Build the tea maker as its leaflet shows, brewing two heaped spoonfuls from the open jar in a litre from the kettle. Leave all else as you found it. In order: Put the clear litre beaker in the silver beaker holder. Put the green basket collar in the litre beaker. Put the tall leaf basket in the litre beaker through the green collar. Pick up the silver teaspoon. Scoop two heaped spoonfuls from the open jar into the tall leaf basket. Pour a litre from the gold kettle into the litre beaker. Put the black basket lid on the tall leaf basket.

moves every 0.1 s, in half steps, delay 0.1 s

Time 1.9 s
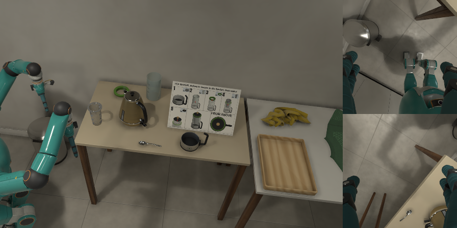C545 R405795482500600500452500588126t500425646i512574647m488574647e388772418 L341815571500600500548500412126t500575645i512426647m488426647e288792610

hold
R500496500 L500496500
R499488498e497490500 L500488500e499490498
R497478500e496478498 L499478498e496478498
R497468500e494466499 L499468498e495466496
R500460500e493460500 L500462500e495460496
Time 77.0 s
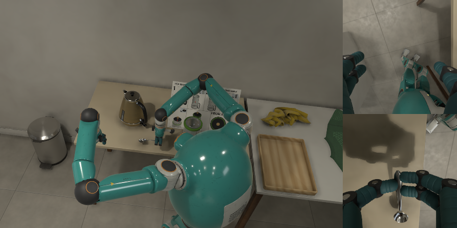C545 R511851535499600500491500400002t500488629i512508630m488507630e569758569 L440779459500600500539500592110t500564645i512437646m488437646e451737387

R500496500
R498482504499500498500
R498464511
R503440522500500497500
R510424532499500496500
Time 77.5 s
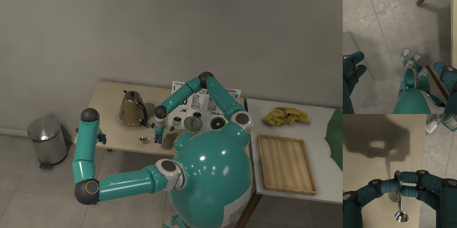C545 R512844538501600500491500400002t500489629i512508630m488508630e571754570 L440779459500600500539500592110t500564645i512437646m488437646e451737387

R514412541499500496500
R522406548501500494500
R529408553500500493500
R537414557500500493500e553450507
R547420557500500493500
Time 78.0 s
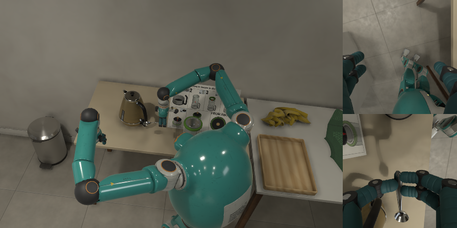C545 R517822549505600500491500400002t500489629i512508630m488508630e581743572 L440779459500600500539500592110t500564645i512437646m488437646e451737387

R555424554500500493500
R556428556500500493500
R553430558500500493500
R555434562500500490500
R557438565500500490500
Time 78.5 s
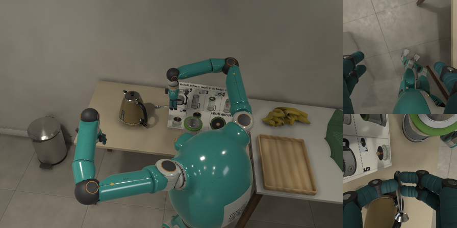C545 R532802565511599499491500400002t500489629i512508630m488508630e598733573 L440779459500600500539500592110t500564645i512437646m488437646e451737387

R560442565500500490500
R563444566500500490500
R570446566500500490500
R575448565500500490500e548484491
R575450565500500490500e540486491
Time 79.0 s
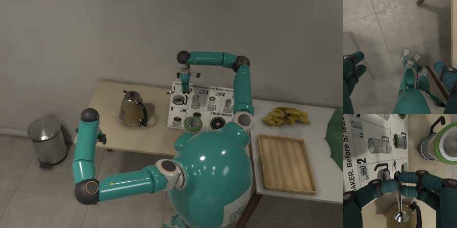C545 R550786583519598499492501400002t500489629i512508630m488508630e611729573 L440779459500600500539500592110t500564645i512437646m488437646e451737387

R571452567500500490500e533490492
R572456569501500487500e526490492
R574458568501498487500e518478487
R574472568500498486500e514476485
R574482571501500487500e508482490
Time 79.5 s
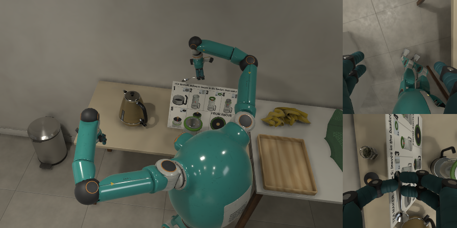C545 R570774601529596499492501400002t500489629i512508630m488508630e620725570 L440779459500600500539500592110t500564645i512437646m488437646e451737387

R576506574501500487500e505494497
R578528573501500487500e511510502
R572546565502500489500e516524509
R565558552501500492500e518526509
R564570546501498494500
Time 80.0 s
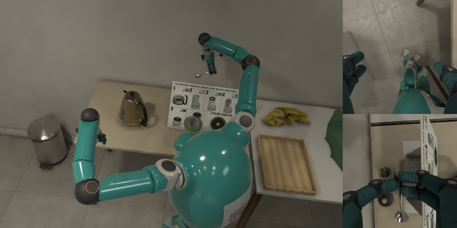C545 R592782620540592498492502400002t500489629i512508630m488508630e623727570 L440779459500600500539500592110t500564645i512437646m488437646e450737387

R562574547502498496500
R561580545502500496500
R557582543
R554578538
R547570533502500499500
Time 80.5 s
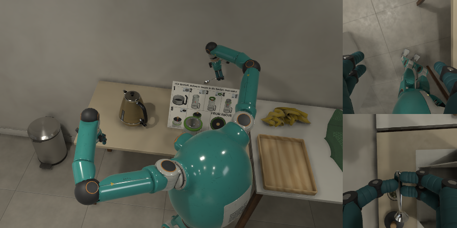C545 R608803632542591499493502400001t500489629i512508630m488508630e627737573 L440779459500600500539500592110t500564645i512437646m488437646e451737387

R536552524
R524534517
R513516508
hold
hold
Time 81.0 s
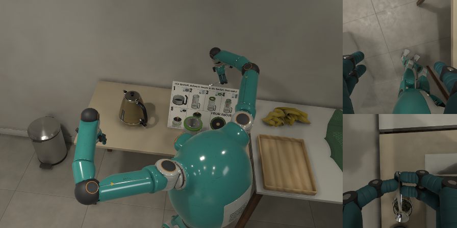C545 R614811636543590499493503400001t500489629i512507630m488508630e627741575 L440779459500600500539500592110t500564645i512437646m488437646e451737387

hold
R493500500500500490500
R486502500500498478500
R478502500499498471500
R477500499500498466500
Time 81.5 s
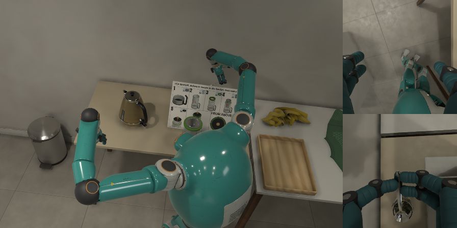C545 R612811636552586500494503400001t500489629i512507630m488508630e623741576 L440779459500600500539500592110t500564645i512437646m488437646e451737387

R477502499499498464500
R477506499500498466500
R484516499500500476500
R491526501501500487500
R498534501
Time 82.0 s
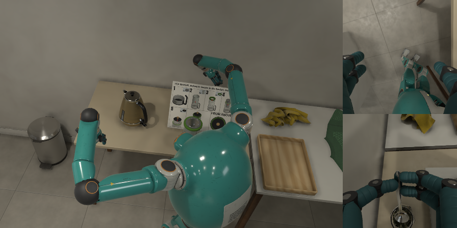C545 R608813636573568500496505400001t500489629i512507630m488508630e607747578 L440779459500600500539500592110t500564645i512437646m488437646e451737387

R498540501
R500540500
R500540500
R500538500
R500534500501500504500
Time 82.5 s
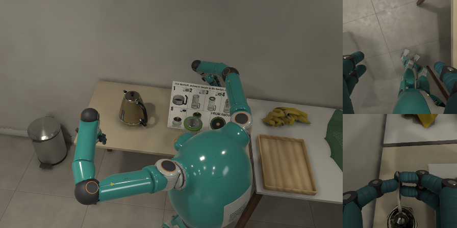C545 R607823636574568501496505400001t500489629i512507630m488507630e604753579 L440779459500600500539500592110t500564645i512437646m488437646e451737387

R502526499500500510500
R502516499501500516500
R500512500503500518500
R500510500503500518500
R503508500500500517500
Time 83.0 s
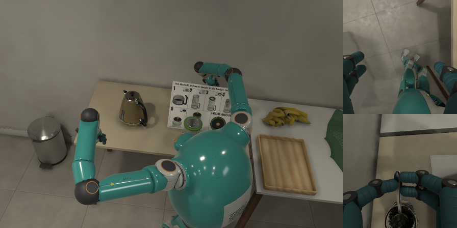C545 R607829636565576501495506400001t500489629i512508630m488507630e608754579 L440779459500600500539500592110t500564645i512437646m488437646e451737387

R507502500501500516500
R512498499501500516500
R513494498501500516500
R513494498500500514500
R513492498500500514500
